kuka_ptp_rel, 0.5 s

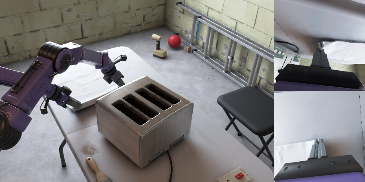R joints 120 12 -2 64 -22 -35 -127, 708 -413 45, 43 -28 -86, -55 -83 -1, 4. L joints 87 -13 80 72 -109 -60 73, 504 -271 44, 49 -47 -74, 69 72 0, 4. Torso joints 567. Camera -454 -812 892, 78 21 -59, 27 -96 0

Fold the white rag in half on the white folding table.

R: PTP_REL {A1 -1.83, A2 0.03, A3 0.15, A4 -0.99, A5 -0.22, A6 0.96, A7 0.10}
R: GRIP(49.8)
L: PTP_REL {A1 -0.77, A2 -0.26, A3 -1.25, A4 -0.66, A5 -1.26, A6 1.55, A7 -0.13}
L: GRIP(50.2)
